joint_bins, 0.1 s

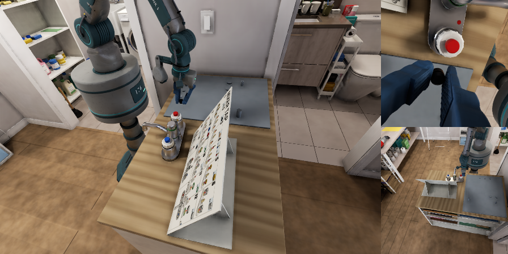R joints 18 34 116 -3 39 -102, 449 -148 142, -17 2 -99, -98 6 17, 16. Torso joints 305. Base. Camera 694 -761 615, -23 68 -70, 97 24 -8

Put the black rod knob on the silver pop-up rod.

131 129 125 125 130 120 30 128 128 128 128
